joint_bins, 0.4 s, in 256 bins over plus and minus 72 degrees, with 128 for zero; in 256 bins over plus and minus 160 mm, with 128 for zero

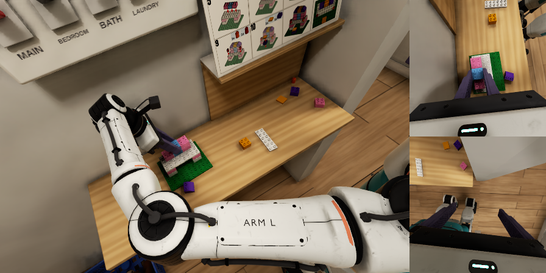R joints 117 52 -78 125 -56 106 -100, 299 -197 282, 0 0 -100, 0 -100 0, 128. L joints 86 70 -89 64 112 -87 -89, 484 479 90, 5 -38 -92, -99 -14 0, 31. Torso joints 287. Base. Camera 81 463 652, 56 -13 -82, -39 -91 -13

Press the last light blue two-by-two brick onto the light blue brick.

128 128 128 128 128 128 128 255 126 128 128 128 128 130 127 41 128 128 128 128
